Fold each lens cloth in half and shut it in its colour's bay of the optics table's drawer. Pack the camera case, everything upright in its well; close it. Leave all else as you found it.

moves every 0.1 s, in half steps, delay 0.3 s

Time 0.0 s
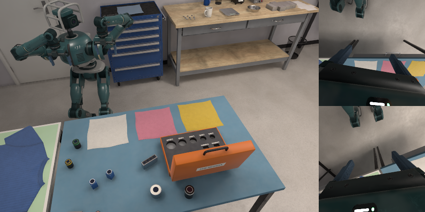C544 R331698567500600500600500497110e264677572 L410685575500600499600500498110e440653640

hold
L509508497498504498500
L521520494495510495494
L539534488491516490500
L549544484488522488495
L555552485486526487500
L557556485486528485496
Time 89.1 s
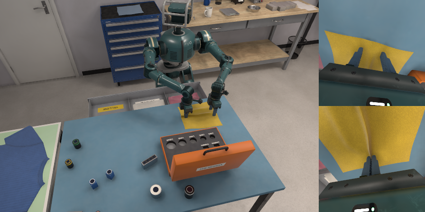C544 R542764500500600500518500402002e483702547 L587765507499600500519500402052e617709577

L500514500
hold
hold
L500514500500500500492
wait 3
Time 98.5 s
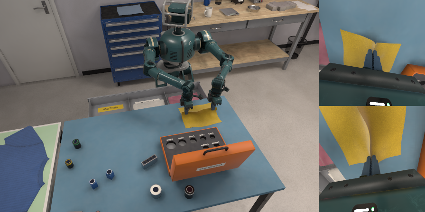C544 R542754500500600500518500402002e482696547 L587755507499600500519500402002e617704577

R499470506 L499468506
R499472508 L498472510
R498472510 L498472514
R500472514 L498476514
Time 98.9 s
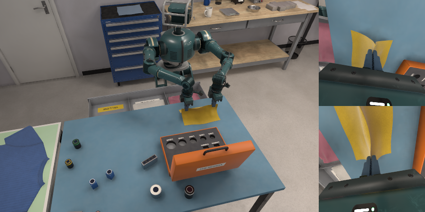C544 R542746500501600500518500402002e482693548 L586748507499600500519500402002e617699577

R499472518 L499476516
R499476520502498502500e489478506 L499476520
R496478522 L496478522
R494480523 L496480526
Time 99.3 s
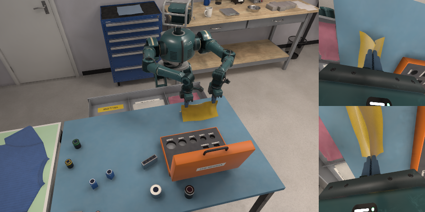C544 R542741502501600500518499402002e481691548 L586742510499600500519500402002e619698578

R493482527 L493482527
R495482530 L495482530500498500500
R493484529 L495482532
R493484529 L495482532
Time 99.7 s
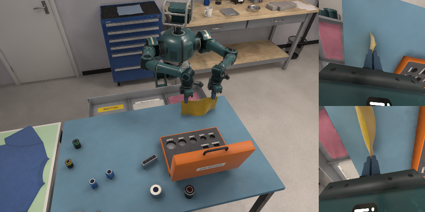C544 R541735508500600500519500402002e477686549 L585737515499600500519500402002e624695580

R491484531500498498500 L493482529
R493484531 L495482528
R495484530 L495482528502498500500e514486511
R497486520 L496486522
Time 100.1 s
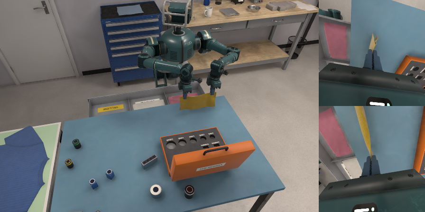C544 R539732514500600500519500402002e472684550 L584733522500600499519499402002e628694582

R498492512 L498494514
R499498504 L499498506
hold
hold
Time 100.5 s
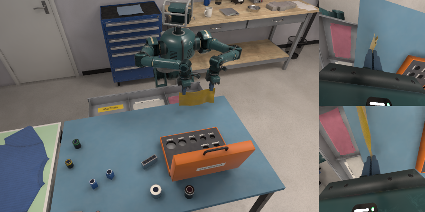C544 R538729519500600500519500402002e469682551 L583730527499600500520500402002e630692584

hold
hold
hold
L498500502
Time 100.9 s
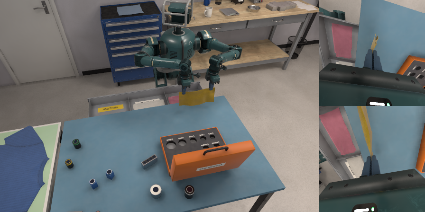C544 R538728520500600500519500402002e469682551 L583730527499600500520500402002e630692584

hold
hold
hold
hold
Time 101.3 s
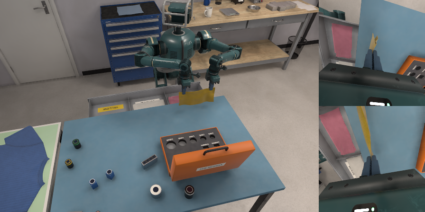C544 R538729520500600500519500402002e469682551 L583730528499600500520500402002e630692584

hold
B500497500
B500494500
B500492500
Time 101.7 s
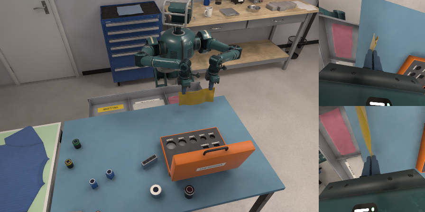C544 R538729520500600500519500402002e469682551 L583730528499600500520500402002e630692584

B500490500
B500488500
B500485500
B500483499
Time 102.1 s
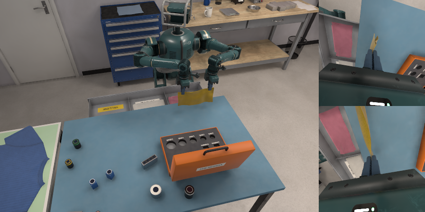C544 R536729519500600500519500402002e466682550 L580730527499600500520500402002e627692583

B499481499
B499479500
B500477500
B500475499
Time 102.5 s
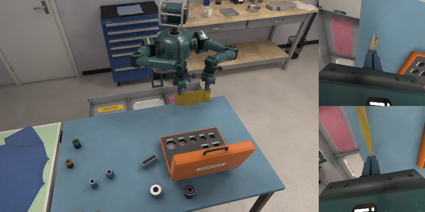C544 R529729518500600500519500402002e459682549 L574730526499600500520500402002e620692581

B500473499
B500471500
B500470500
B499468499
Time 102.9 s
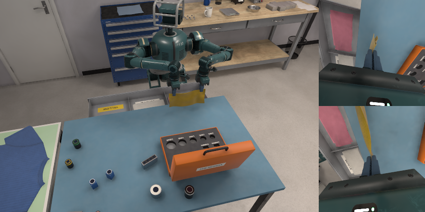C544 R519729515500600500519500402002e449682547 L564730523499600500520500402002e610692579

B499467499
B500465499
B500464499
B500463499
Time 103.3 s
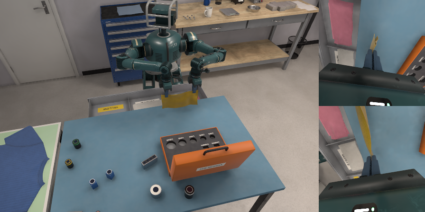C544 R506729513500600500519500402002e435682544 L551730521499600500520500402002e597692576

B499462500
B499461500
B499461499
B500460499
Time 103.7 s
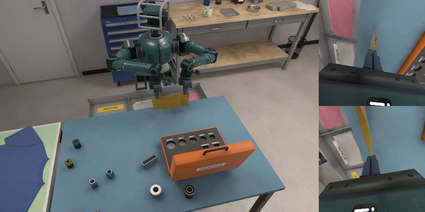C544 R490729509500600500519500402002e420682541 L535730517499600500520500402002e581692572

B500460499
B500459499
B499459499
B499459499
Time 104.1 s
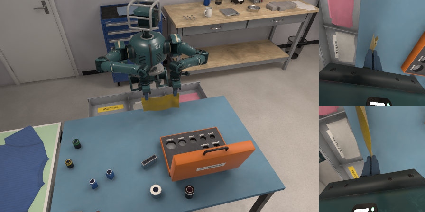C544 R474729506500600500519500402002e403682537 L518730513499600500519500402002e564692569

B499459499
B500459500
B500460500
B500460499
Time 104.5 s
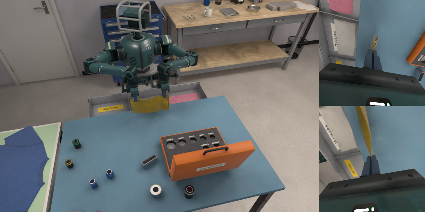C544 R456729502500600500518500402002e385682534 L501730510499600500519500402002e547692565

B499461499
B499461499
B500462499
B500464499
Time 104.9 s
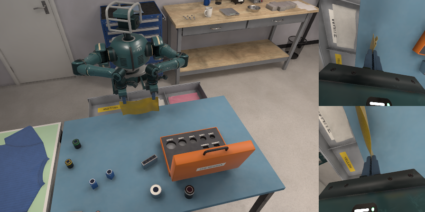C544 R439729499500600500518500402002e368682530 L484730506499600500519500402002e530692561

B500465500
B499466500
B499467499
B500469499
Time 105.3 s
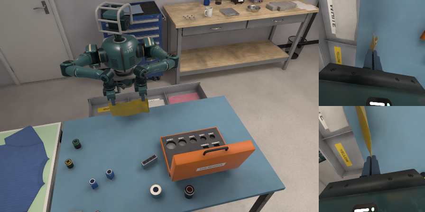C544 R423729495500600500518500402002e353682527 L467730503499600500519500402002e514692558

B500471499
R500500500 B500472500
B500474500
B500476500
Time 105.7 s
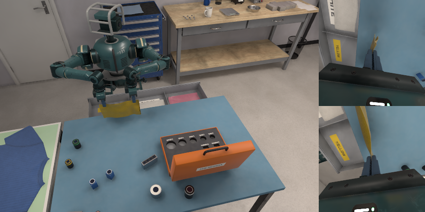C544 R409729493500600500518500402002e339682525 L454730500499600500519500402002e501692555

B499478499
B499480499
B500482499
B500484500
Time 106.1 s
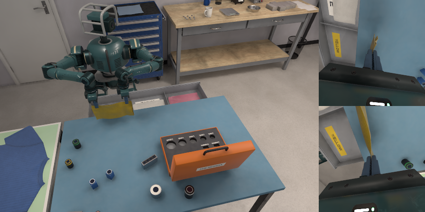C544 R398729490500600500518500402002e329682523 L443730498499600500519500402002e490692553

B500486500
B500488500
B500491500
B500493500
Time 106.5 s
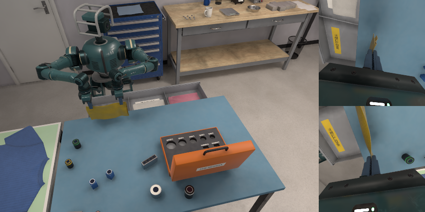C544 R391729489500600500517500402002e322682522 L435730496499600500518500402002e483692551

hold
B500498500
hold
hold
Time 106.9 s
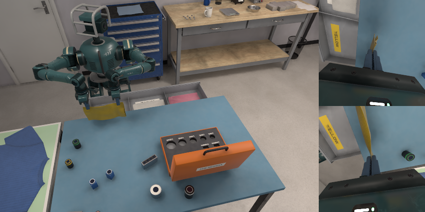C544 R387729488500600500517500402002e319682521 L432730495499600500518500402002e481692551

hold
hold
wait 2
R500500512 L498500512
R498500524 L498500524e516490511
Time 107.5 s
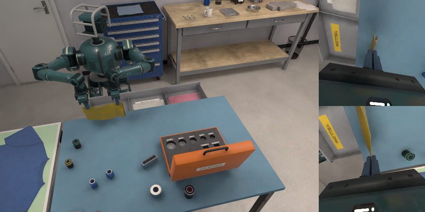C544 R387729488500600500517500402002e318682521 L432730495499600500518500402002e480692551

R496500536 L498500536e523482518
R497500544 L497500544500498500500e525486519
R496502546502498500500 L494500548e524496516
R496500546 L492498547e522498514
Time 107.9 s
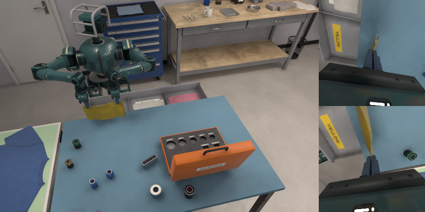C544 R386729493500600500517500402002e316682521 L431730500499600500518500402002e483690553

R494500546 L494502548
R494500546 L494504548
R495506542500498500500 L494506546
R496510536 L495506540500498500500
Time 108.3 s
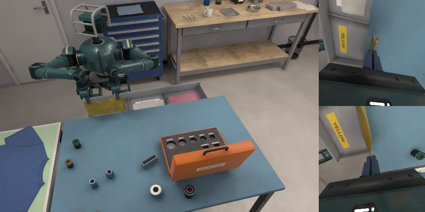C544 R385729503500600500518500402002e312681523 L430730510499600500519500402002e488690556

R495516528 L496512534
R496522522 L497518528
R497530516 L501528520
R498538512 L504536513
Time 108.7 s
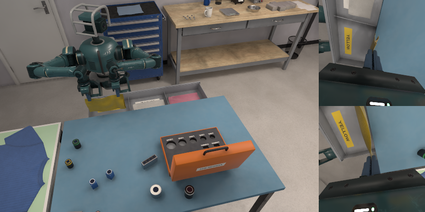C544 R384731511500600500519500402002e309681523 L429732519500600499520499402002e492691558

R501544506 L503544507
R503546505 L502548502
R502548500 L502550502
R502550498 L500548502e506516503
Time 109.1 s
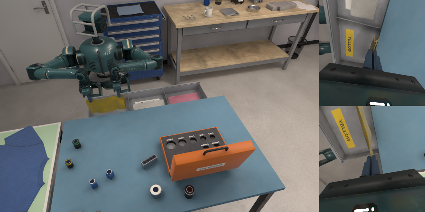C544 R384738513500600500519500402002e309685522 L429739522499600499520500402002e494695560

R500548498 L500548500
R500548500 L500550500
R498546502 L500548498
R498542502 L500542498
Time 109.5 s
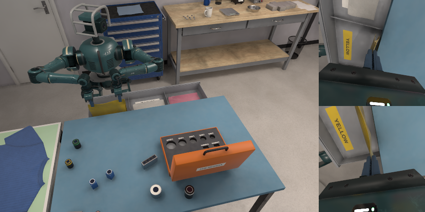C544 R385749513500600500519500402002e309690521 L429749522499600500520500402002e495699560

R498530500e502506498 L500532498
R500518498 L498520498
R500508498
L500502500
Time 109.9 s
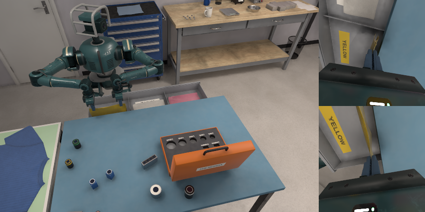C544 R384758513500600500519500402002e309693521 L429758522499600500520500402002e495704560

hold
hold
R500508500 L500508498
R500516500 L500516498
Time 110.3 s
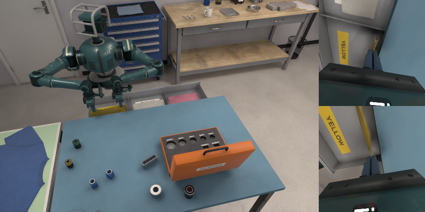C544 R384759513500600500519500402002e309693521 L429760522499600500520500402002e495704560

R500524502 L500522502
R499526506 L499524508
R495520517 L497522520
R493512527 L493516529
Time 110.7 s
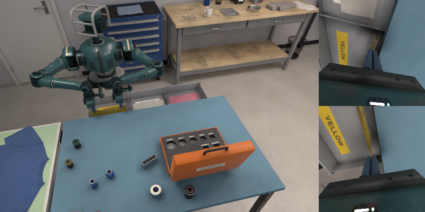C544 R384762513500600500519500402002e309695520 L429762522499600500520500402002e495706560

R492508535 L492510537
R492508537 L493508539
R492508537 L494508537
R490508535 L494508534
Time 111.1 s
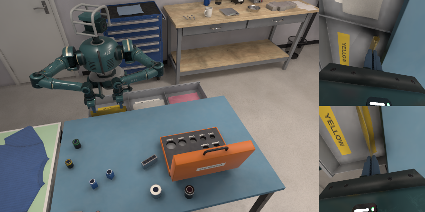C544 R383765518500600500519500402002e308696520 L428766527499600499520499402002e496708561

R492510533 L495510532
R495512532498500500500 L495514532498500500500
R495516530496500501500 L495516530e504502503
R493518529496500499500e502502500 L493516529496500499500
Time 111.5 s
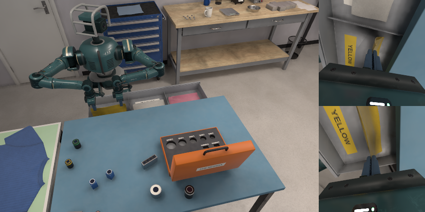C544 R381767526501600500519500402002e307697521 L426768535499600499520500402002e497709562

R493520529496500499500 L493516527496500499500
R493518527496500499500 L494516525496500499500
R493520527496500499500 L494520525496500499500
R496520526494500499500 L492524525494500499500
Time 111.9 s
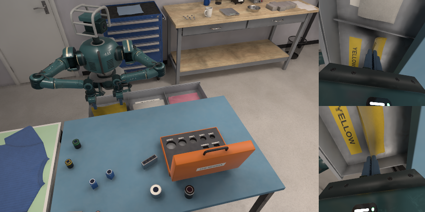C544 R380770532501600497519497402002e307698521 L425771541500600496520497402002e498710563

R498524526494500499500 L494526525494500497500
R498526524494500499500 L496528524494500499500
R498526522494500499500 L498528522494500499500
R498526522494500499500 L499528520494500499500
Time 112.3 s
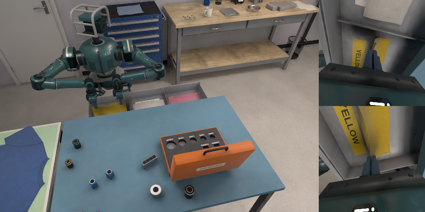C544 R379775538501600493519493402002e308701520 L424776546501600493520493402002e497713562

R497526520494500499500 L497528520494500499500
R495528517 L497528518494500499500
R495530515496500499500 L497528518
R495528515 L497526516498500500500
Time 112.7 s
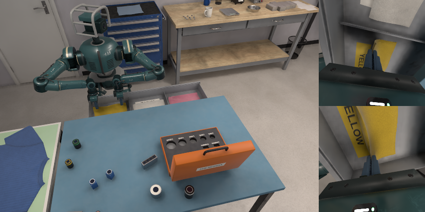C544 R379781543502599489519489402002e311705519 L423782551501599488520488403002e497717563

R496520513 L496518511498500500500
R499510508498500500500 L499510508
R500504502 L499506504
hold
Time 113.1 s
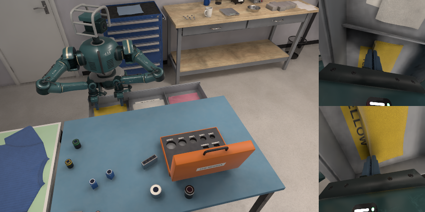C544 R378786546502599487519487403002e312709519 L423787554502599487520486403002e496721563

R500500500
hold
R500500500500500500520 L500500500500500500520
hold
hold
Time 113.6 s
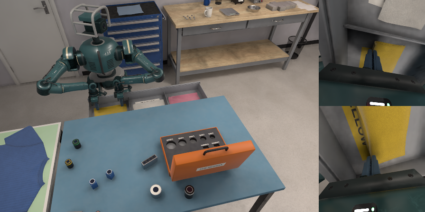C544 R378787546503599486519486403002e313710519 L423788555502599486520486403002e496722563

hold
hold
hold
R499494506 L499494508
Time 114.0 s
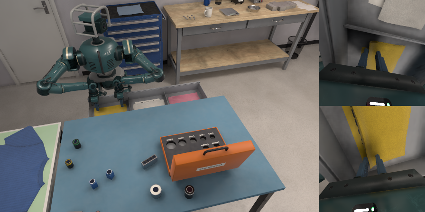C544 R378787546503599486519486403022e313710519 L423788555502599486520486403022e496722563

R496486511500500500509 L498486514500500500509
R498474514502500500500 L498474514
R498466510504500501510 L496466510502500500511
R500462502 L498460502504500501500
R499462494504500501500e489466502 L499460494504500501500e500484498
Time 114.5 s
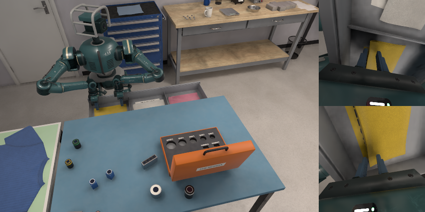C544 R377784548502599487519486403031e313709519 L422785557502599486520486403031e496721563

R502464486506500501500 L502462488506500501500e504470499
R507464481506500501505 L503464484506500501505
R505466481506500501500 L503466480506500501500
R503466480506500501503 L503466480506500501503
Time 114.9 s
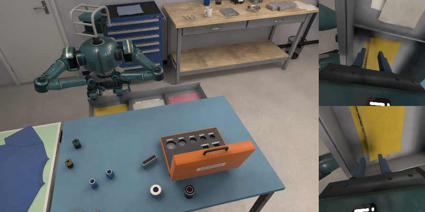C544 R377777548502599489519489402036e312704519 L422778556501599489520489403037e496718562

R501464480506500501500 L504464478506500501500
R503464480506500501500 L503464480506500501500
R503466480506500501500 L503466480506500501500
R503468482504500501505 L505466481504500501505
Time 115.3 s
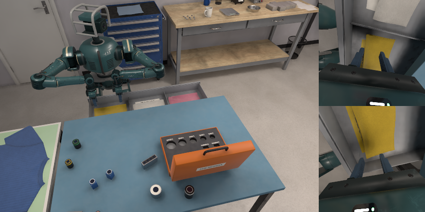C544 R378768543501600494519494402044e308697521 L423769552500600494520494402045e497710562

R503466484504500503500 L505466481504500501500
R503468484506500503500 L505468483506500501500
R502476488 L502478488
R499486492502500500500 L501486494502500500500
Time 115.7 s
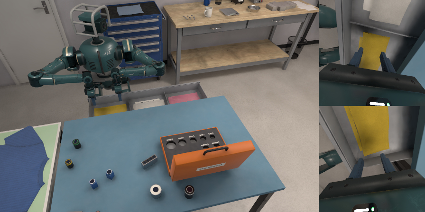C544 R379762540501600497519497402049e306695521 L423763548500600497520497402050e498707562

R500492498 L500494498
hold
R500500500
hold
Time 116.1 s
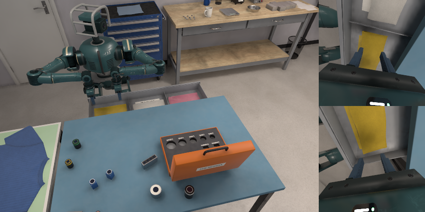C544 R379757537500600500519500402049e305692522 L424758546499600500520500402050e498705562

L502500500500500500497
L518500501
L540498501498500500493
L565498501496500499500
L581496502494500499494
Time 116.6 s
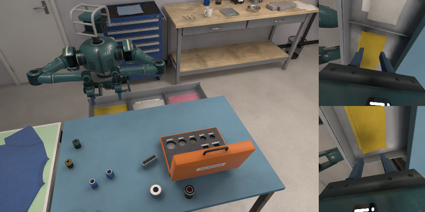C544 R379757537500600500519500402049e305692522 L424758546499600500520500402047e498705562

L589494503494500499500
L591492503494500499493
L590492505496500497500
L588492505496500497494
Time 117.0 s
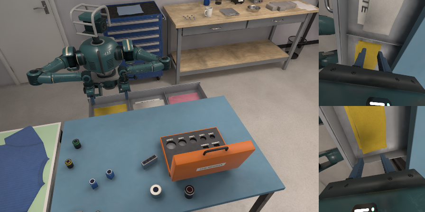C544 R379757537500600500519500402049e305692522 L441757546500600496520496402034e511705579

L586496505496500497500
L582500508494500499496
L580500518492498499500
L580500528489498496497
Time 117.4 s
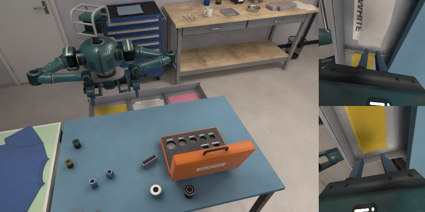C544 R379757537500600500519500402049e305692522 L460756547501600493519493402021e519704599

L580502532487500496500
L579504536489500496496
L578502542488500498500
L575502545488500498500e473500619
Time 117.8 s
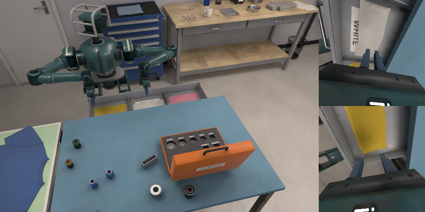C544 R379757537500600500519500402049e305692522 L478756552502599485520485403013e521704622

Re500502500 L575504545489500496500e465506612
L576506543489500496497
L576504541486500498500
L568504540488500498500
